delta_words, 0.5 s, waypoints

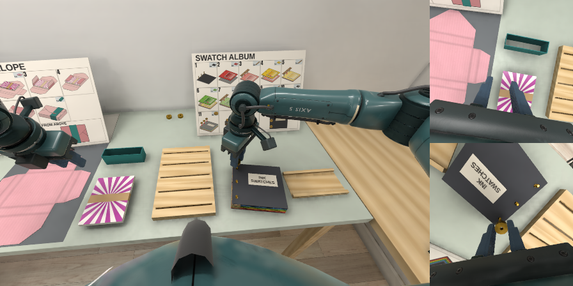R 67 416 344, 0 100 0, -61 0 -80, 23. L -362 355 286, -3 95 31, 100 2 4, 34. Base. Head -5 45. Camera 490, 0 71 71, 100 0 0

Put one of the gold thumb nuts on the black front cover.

R down 11 ccw 1 close 23 L right 0 E500500
